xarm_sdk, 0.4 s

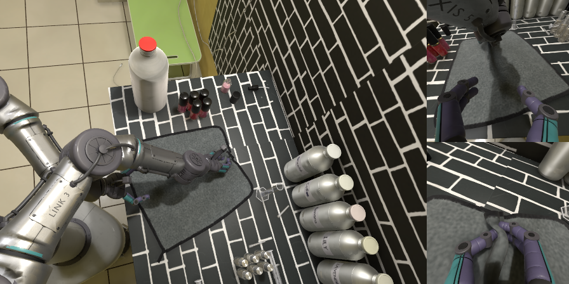R 467 -351 812, 63 -40 -67, -35 -91 22, 0, tips 0 -3 91, 8 6 94, -8 9 95. L 280 -215 884, 58 -57 -59, -76 -63 -13, 49, tips 0 31 96, 8 -30 97, -8 -30 96. Camera 192 -315 1545, 38 3 -92, 51 -84 19
right.set_servo_cartesian([466.8, -350.7, 812.3, 161.7, -45.4, -7.7])
right.set_gripper_position(0)
right.move_thumb(0.0, -3.2, 91.1)
right.move_index(7.6, 5.7, 93.6)
right.move_middle(-7.6, 9.1, 94.8)
left.set_servo_cartesian([280.1, -215.3, 883.9, -167.3, -53.0, -60.5])
left.set_gripper_position(504)
left.move_thumb(0.0, 30.5, 95.8)
left.move_index(7.6, -30.0, 96.5)
left.move_middle(-7.6, -30.1, 96.5)

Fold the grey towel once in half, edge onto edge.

right.set_servo_cartesian([467.6, -350.0, 813.9, 161.9, -45.4, -7.9])
right.move_thumb(0.0, 20.7, 68.8)
right.move_index(7.6, -17.1, 78.4)
right.move_middle(-7.6, -17.2, 78.4)
left.set_servo_cartesian([280.5, -215.5, 883.7, -167.3, -52.9, -60.5])
left.set_gripper_position(501)
left.move_thumb(0.0, 30.6, 95.8)
left.move_index(7.6, -29.2, 97.1)
left.move_middle(-7.6, -30.6, 96.2)
